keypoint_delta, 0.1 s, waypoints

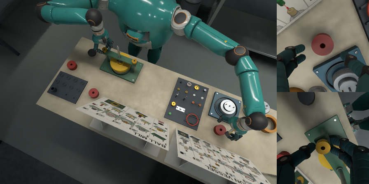R -196 772 544, 0 100 -1, 77 1 64, 29, tips 0 -24 145, 12 23 146, -12 23 147. L 466 852 101, 0 100 0, -51 0 86, 73, tips 0 45 145, 12 -45 146, -12 -45 146. Base. Camera 917, 0 94 34, 100 0 0

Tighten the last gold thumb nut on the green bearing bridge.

R500499500509500498492500502t500500500i500499500m500500500 L500500500502499496498499504t500500500i500500500m500500500 B500500500
